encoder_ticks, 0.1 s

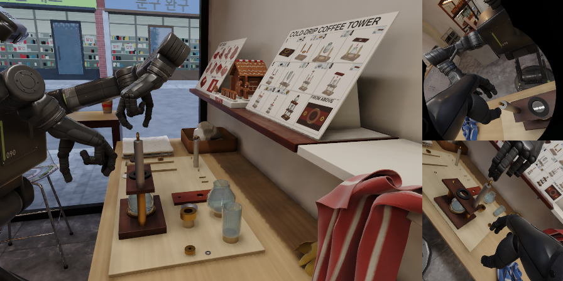R joints 139 68 -110 136 95 -62 35, 362 -181 1033, 0 1 -100, 82 57 0, 63, tips 15 8 125, 24 85 126, 6 86 126, -10 40 66, -22 39 59. L joints 111 8 -79 59 137 -108 -82, 435 -15 1113, 0 0 -100, 87 50 0, 30, tips 15 -24 125, 24 -70 126, 6 -69 125, -10 -40 66, -22 -39 60. Torso joints 235. Base. Camera 642 -770 1281, 0 96 -27, 100 1 2
3624,2823,800,3594,3131,1343,2451,63,15,8,125,24,85,126,6,86,126,-10,40,66,-22,39,59,3316,2134,1152,2724,3604,815,1114,30,15,-24,125,24,-70,126,6,-69,125,-10,-40,66,-22,-39,60,235,0,0,2048

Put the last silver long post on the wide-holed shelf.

3624,2823,800,3594,3131,1343,2451,63,15,7,125,24,86,126,6,86,126,-10,40,66,-21,39,58,3319,2132,1154,2722,3605,812,1116,30,15,-24,125,24,-69,125,5,-69,124,-10,-40,65,-21,-39,59,235,0,0,2048
